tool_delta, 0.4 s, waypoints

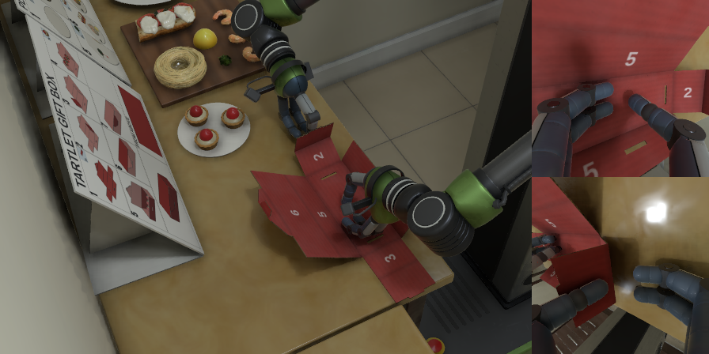R 15 981 865, 28 79 -54, -36 61 71, 24, tips 0 -20 129, 12 21 130, -12 20 130. L 82 988 702, -42 84 36, -26 -48 84, 15, tips 0 17 145, 12 -16 147, -12 -15 146. Base. Camera 1014, -5 78 62, 100 7 0

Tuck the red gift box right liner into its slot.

R501462511506500500477t500515492i500488495m500488495 L497495506500500500523t500500500i500500500m500454503 B500500500
